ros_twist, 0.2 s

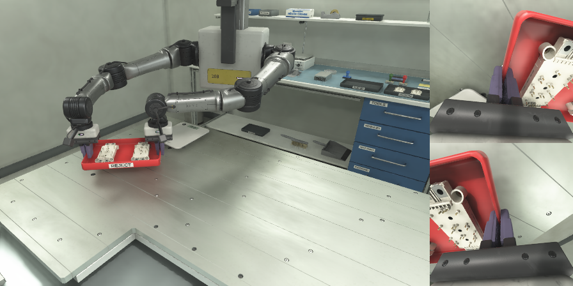R 667 -367 59, 1 -1 -100, 41 -91 1, 4. L 564 -132 55, 0 0 -100, 41 -91 0, 4. Base. Camera 1424 341 576, -85 -26 -46, -29 96 0

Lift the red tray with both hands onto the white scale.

right_twist: {linear: {x: -0.044, y: 0.005, z: 0.047}, angular: {x: 0.01, y: 0.02, z: -0.10}}
right_gripper: {position: 0.000}
left_twist: {linear: {x: -0.012, y: 0.018, z: 0.034}, angular: {x: -0.01, y: -0.01, z: -0.13}}
left_gripper: {position: 0.000}
cmd_vel: {linear: {x: 0.000, y: 0.000}, angular: {z: 0.00}}
